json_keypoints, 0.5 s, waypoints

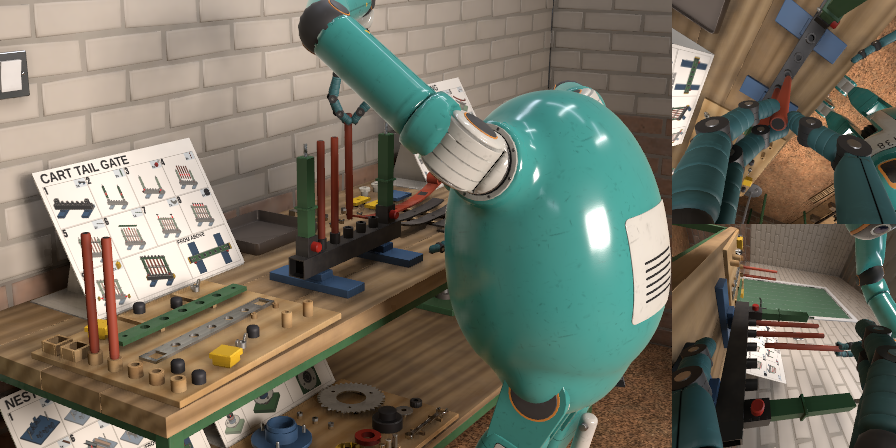R 287 -174 962, 23 95 21, -23 -16 96, 126, tips 0 -75 146, 12 74 147, -12 74 147. L 436 -31 1183, 5 2 -100, -85 -52 -6, 0, tips 0 9 144, 12 -12 146, -12 -2 145. Base. Camera -721 1568 1523, 58 -77 -28, -80 -60 -1
{"right": {"points": [259.7, -287.8, 936.3, 304.5, -162.5, 891.5, 270.2, -185.2, 1031.6], "thumb": [0.0, -75.0, 145.6], "index": [11.5, 73.7, 146.7], "middle": [-11.5, 73.7, 146.7]}, "left": {"points": [429.6, -34.0, 1302.6, 427.0, -36.2, 1182.2, 444.1, -25.8, 1183.3], "thumb": [0.0, 9.5, 144.0], "index": [11.5, -12.0, 146.4], "middle": [-11.5, -2.4, 145.0]}, "base": [0.0, 0.0, 0.000]}

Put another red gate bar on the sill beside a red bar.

{"right": {"points": [259.6, -287.8, 936.3, 304.4, -162.4, 891.5, 270.1, -185.1, 1031.7], "thumb": [0.0, -74.9, 145.6], "index": [11.5, 73.6, 146.8], "middle": [-11.5, 73.6, 146.8]}, "left": {"points": [425.5, -31.2, 1293.8, 425.2, -34.5, 1173.4, 442.2, -24.1, 1174.7], "thumb": [0.0, -6.7, 135.4], "index": [11.5, 10.4, 135.0], "middle": [-11.5, -0.3, 144.1]}}
